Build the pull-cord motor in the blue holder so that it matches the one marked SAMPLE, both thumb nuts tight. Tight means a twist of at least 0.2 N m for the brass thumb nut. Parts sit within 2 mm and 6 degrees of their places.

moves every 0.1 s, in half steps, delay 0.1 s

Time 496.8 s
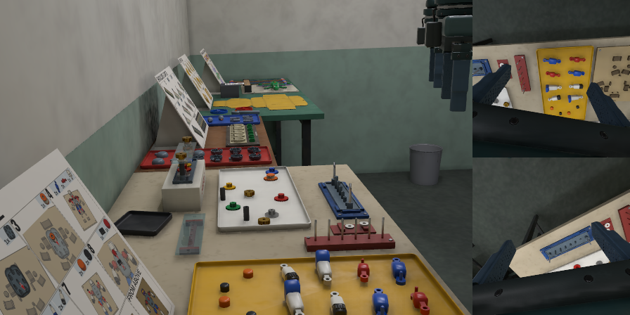C515 R611532532501600500472501404110e647499595 L584529444500600500472500404110e645473400

hold
B502502502
B508507506
B517513513
B525520519
B532526525
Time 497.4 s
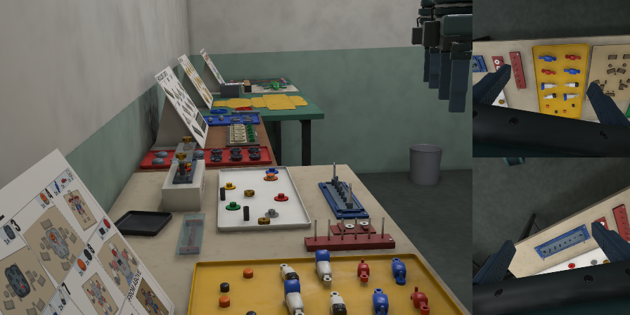C515 R605532527500600500475500403110e641499592 L580528438500600499475499403110e643473397

B537530529
B541533532
B543535534
B544536535
B543535534
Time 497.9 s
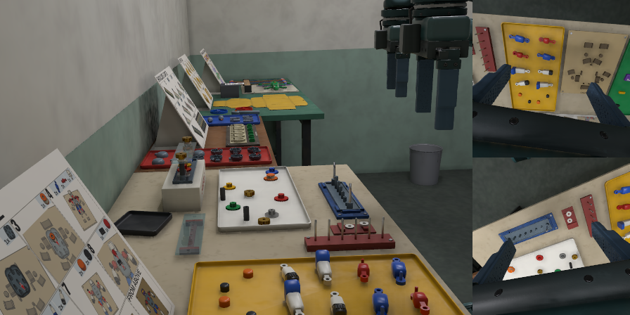C515 R578532503501600501486501401110e608499573 L564529412500600500486500401110e631473379

B540533531
B536530528
B530525524
B523519519
B516512513
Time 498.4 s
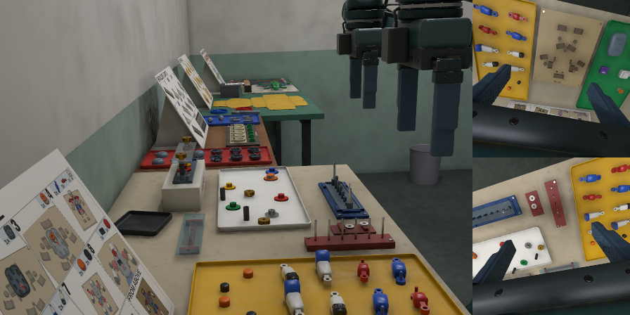C515 R556532477501600501497501400110e577499549 L551529385500600500497500400110e622473359

B508506506
hold
hold
hold
hold
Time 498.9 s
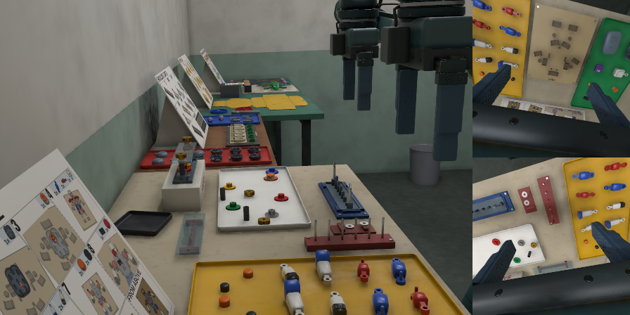C515 R553532474501600501499501400110e571499544 L550529382500600500499500400110e620473355

hold
B506500500
B520500500
B536500500
B546500500
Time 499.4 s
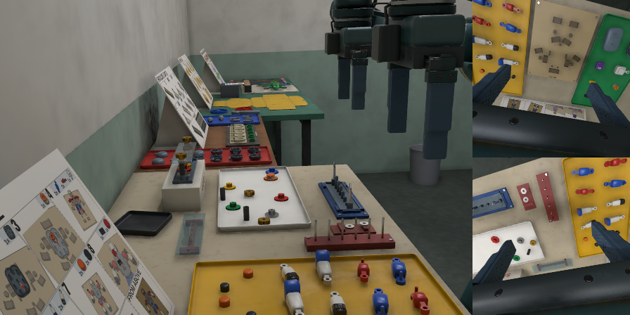C515 R548532474500600501499501400110e568499544 L545528382499600500499500400110e617473355

B548500500
B541500500
B527500500
hold
hold
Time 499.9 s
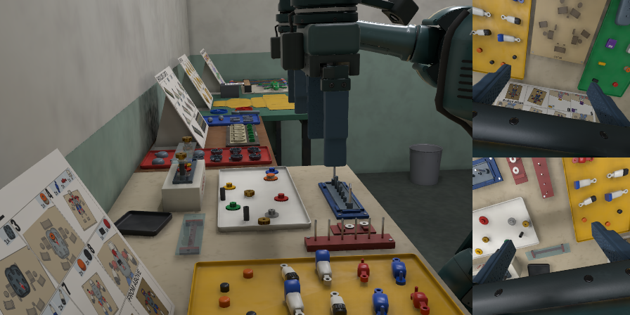C515 R526532474501600501499501400110e546499545 L523529382500600500499500400110e595473356

hold
hold
hold
hold
hold
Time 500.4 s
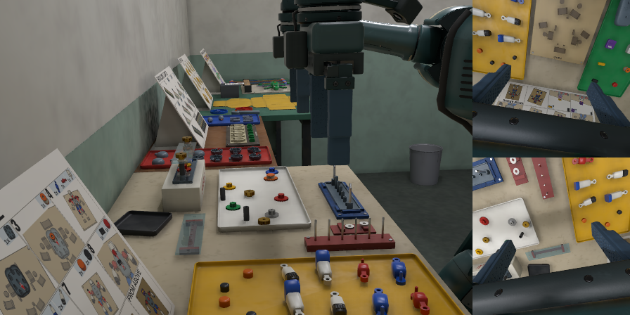C515 R528532474501600501499501400110e546499544 L525529382500600500499500400110e595473356

R504512501500500500460e502494507
R508528501500500500460e504490512
R514546501500498500460e502506516
R521562502500498500460
R525574503500498500460
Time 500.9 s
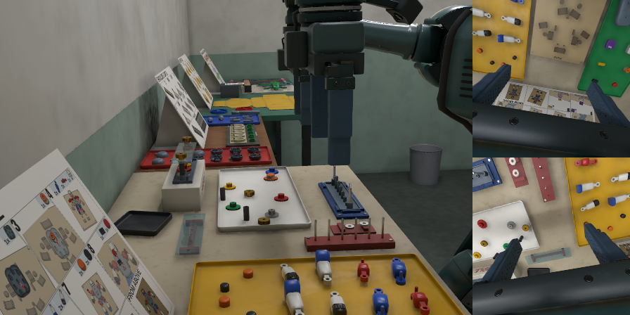C515 R530540474500600501499501400086e546498547 L525529382500600500499500400110e595473356

R526576504
R525568503500498500500
R520554504
R514536503498498499500
R508524501
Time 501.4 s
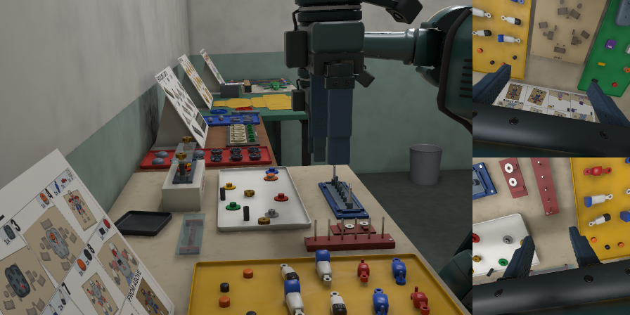C515 R536557475500600501501501400050e546508550 L525529382500600500499500400110e595473356

hold
hold
R500500500
hold
R500504500500500500463
R502520501
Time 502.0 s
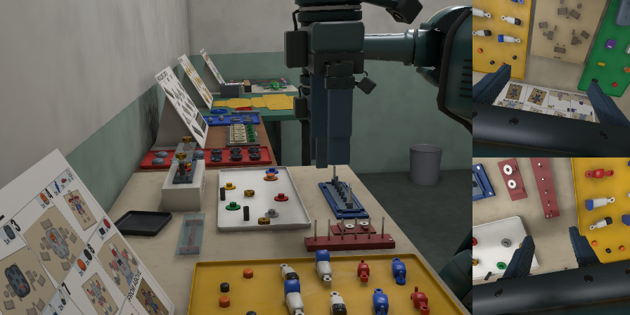C515 R537559475501600500502500400050e546510551 L525529382500600500499500400110e595473356

R502542501
R503562499
R504572500
R504560501
R501538503
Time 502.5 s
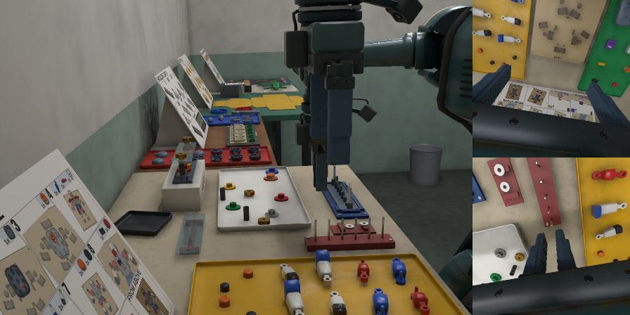C515 R538573475501600501502501400013e546516551 L525529382500600500499500400110e595473356

R500518500
hold
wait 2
R498502499
R496508499
R496514499
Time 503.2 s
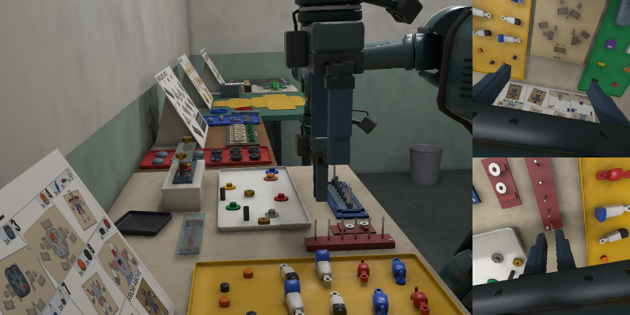C515 R538577475500600500501500400013e546519551 L525529382500600500499500400110e595473356

R494518500
R494522500
R494524498
R494526500
R496526500
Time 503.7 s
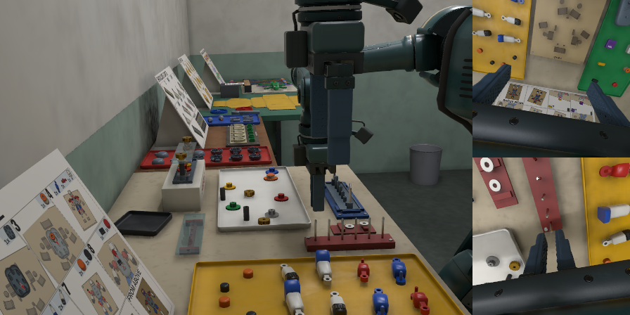C515 R536582475501600500502500400013e546521550 L525529382500600500499500400110e595473356

R497526501
R498526499
R500522500
R500516500
R500510500
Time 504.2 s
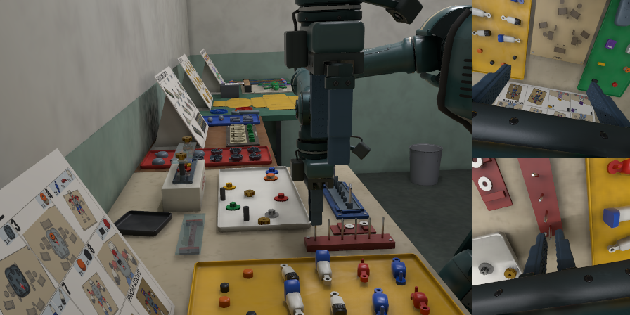C515 R535589475501600500502500400013e546525550 L525529382500600500499500400110e595473356

R500506500
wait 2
R500500500
hold
R500500500500500500486
R499500502
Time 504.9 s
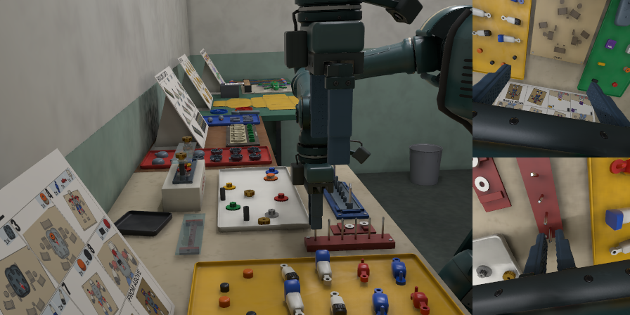C515 R535591475501600500501500400013e547526550 L525529382500600500499500400110e595473356

hold
hold
hold
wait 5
R500488500
R500474500
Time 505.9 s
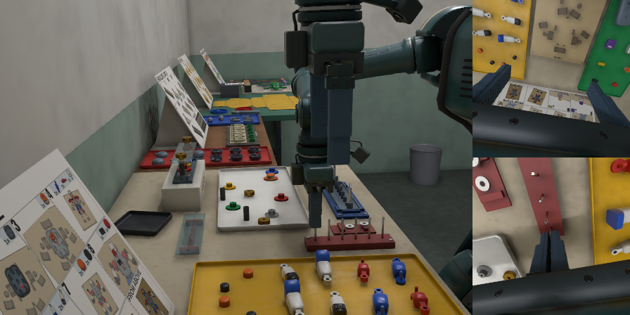C515 R535590475501600500502500400002e547526550 L525529382500600500499500400110e595473356

R500458500
R499446502
R504434510
R511432521
R519446540
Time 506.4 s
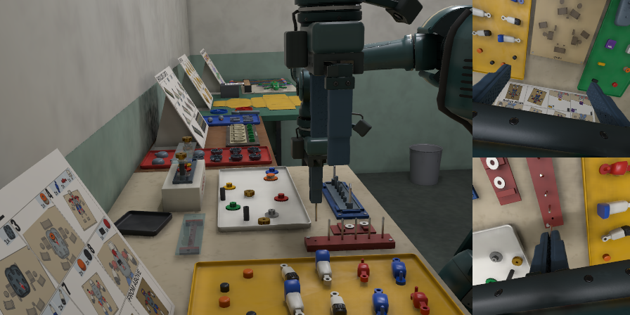C515 R536576477500600500502500400002e546520552 L525529382500600500499500400110e595473356

R527466558
R533484569
R536494572
R536500572
R536500572
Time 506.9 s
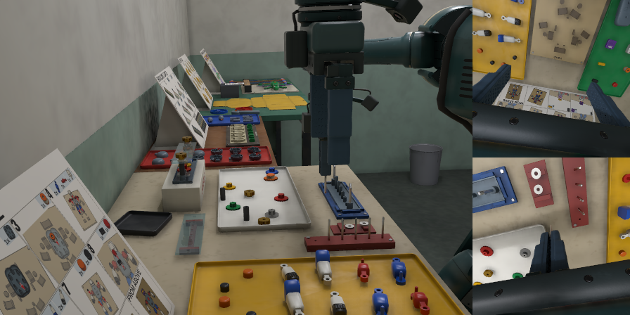C515 R544570494500600500501500400002e552515567 L525529382500600500499500400110e595473356

R536500572
R534502572e552490566
R535502570e557490563
R536500568
R533498564
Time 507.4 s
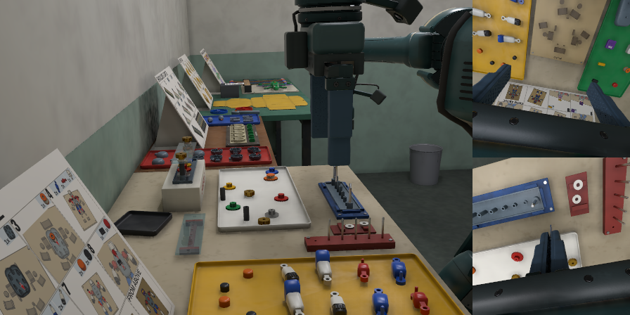C515 R553570513500600500502500400002e565514586 L525529382500600500499500400110e595474356

R530500561
R527502552
R522502541
R515502527
R508502518
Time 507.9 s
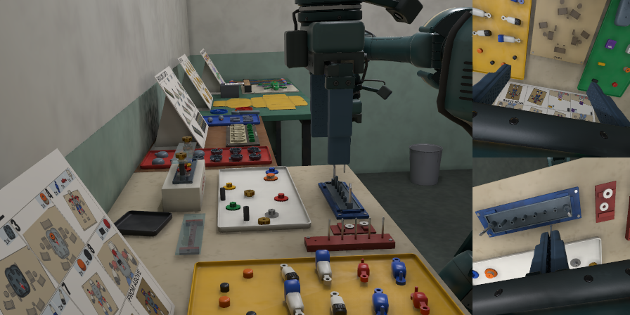C515 R560570527500600500501500400002e582514599 L525529382500600500499500400110e595474356

R503500510
R501500503
hold
hold
R501504496
R501510492
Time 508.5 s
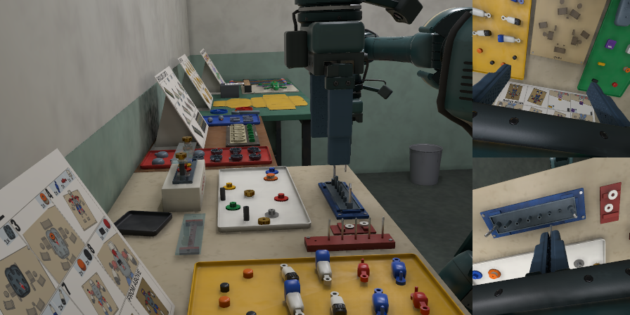C515 R561570529501600500502500400003e585515601 L525529382500600500499500400110e595474356

R501516487
R502522484
R501528481
R501532481
R503534488
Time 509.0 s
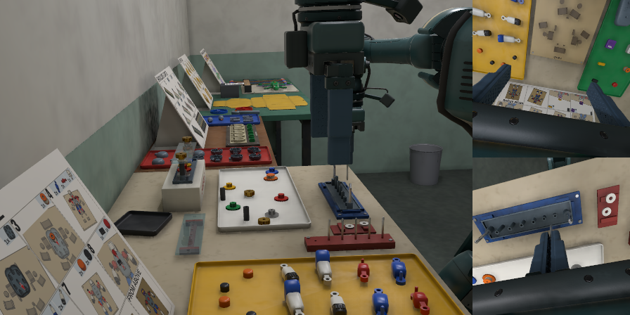C515 R561575525501600500502500400003e581517599 L525529382500600500499500400110e595474356

R502532494
R501528498
R500522500
R498516499
R500510500
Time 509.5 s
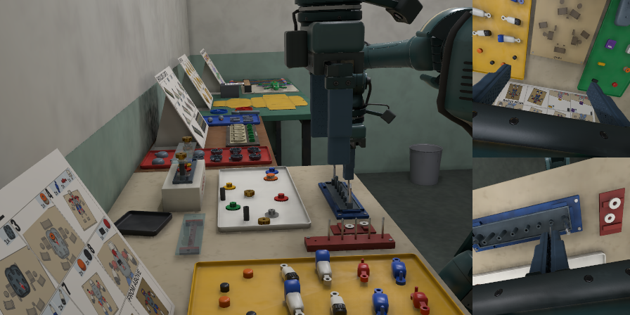C515 R562583524501600500501500400003e579521597 L525529382500600500499500400110e595474356

R500504500
hold
hold
R498504499
R497508501
R499508502
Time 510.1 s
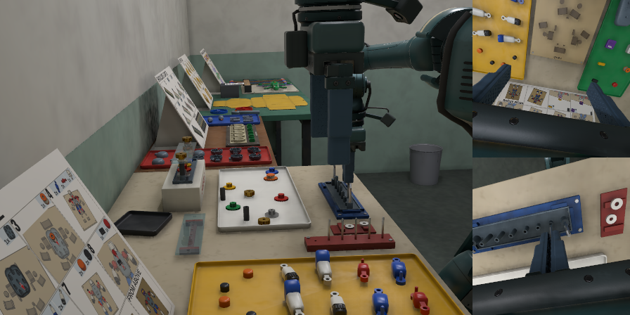C515 R561585523500600500501500400003e579522597 L525529382500600500499500400110e595474356

R500506500
R500504500
hold
hold
hold
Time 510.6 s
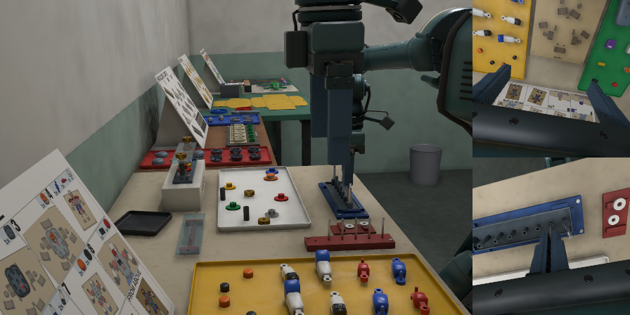C515 R561586524501600500501500400003e579522597 L525529382500600500499500400110e595474356

R500502500
R500504500
R500504500
R500504500e496494494
R498504499
R498504499
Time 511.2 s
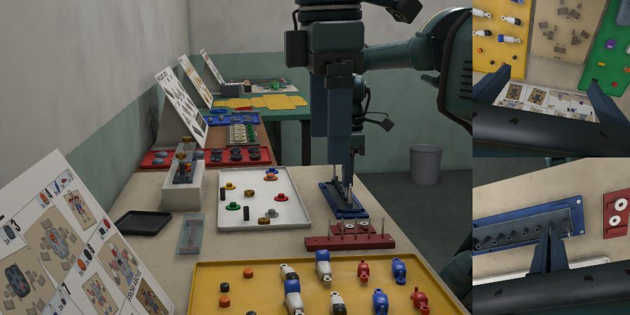C515 R561587524501600501501500400003e579522597 L525529382500600500499500400110e595473356

R500504500
R500504500
R502504501
R502506501
hold
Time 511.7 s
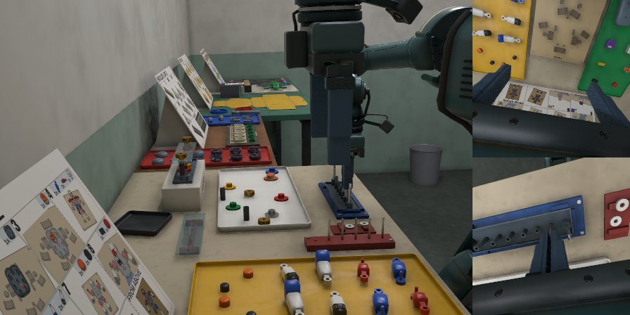C515 R561588524500600500502500400003e579522597 L525529382500600500499500400110e595473356

R500504500
R500504500
R500506500
R500508500
R500500500
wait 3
